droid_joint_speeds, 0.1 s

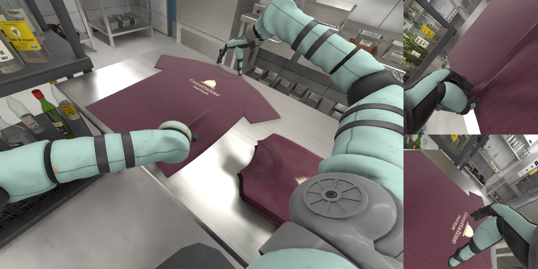R joints 55 94 -31 85 118 -75 19, 561 -481 190, 0 0 -100, 98 18 0, 81, tips 13 -10 103, 18 89 104, 3 90 105. L joints 98 6 -83 85 90 -120 157, 458 -134 12, 0 0 -100, -96 -27 0, 7, tips 14 -35 100, 17 -52 103, 4 -58 103. Torso joints 180. Base. Head -35 40. Camera 169 -51 473, 48 -44 -76, -56 -82 12

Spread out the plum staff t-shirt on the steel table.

[0.00, 0.00, 0.00, 0.00, 0.00, 0.00, 0.00, 0.00, 0.000, 0.000, 0.000, 0.000, 0.000, 0.000, 0.000, 0.000, 0.000, 0.00, 0.00, 0.00, 0.00, 0.00, 0.00, 0.00, 1.00, -0.002, 0.026, 0.024, 0.000, 0.000, 0.000, 0.000, 0.011, -0.001, 0.000, 0.000, 0.000, 0.00, 0.00, 0.00]
